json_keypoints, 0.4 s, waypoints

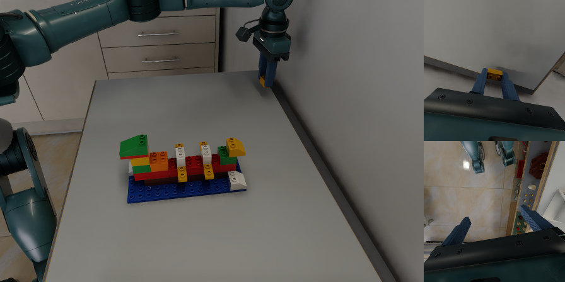R 351 -34 285, 0 0 -100, 0 100 0, 110. L 71 799 69, 0 0 -100, -99 14 0, 30. Base. Camera 652 377 463, -68 32 -66, 41 91 2
{"right": {"points": [351.0, -33.7, 405.3, 350.9, -98.6, 285.3, 351.1, 31.4, 285.3]}, "left": {"points": [71.3, 798.8, 188.7, 46.2, 802.8, 68.7, 96.2, 795.9, 68.6]}, "base": [0.0, 0.0, 0.000]}

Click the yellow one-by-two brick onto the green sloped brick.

{"right": {"points": [350.9, -33.9, 405.4, 350.8, -98.9, 285.4, 350.9, 31.1, 285.5]}, "left": {"points": [131.0, 665.4, 241.7, 110.4, 670.2, 121.8, 151.3, 662.1, 121.7]}, "base": [-0.1, -0.1, 0.000]}
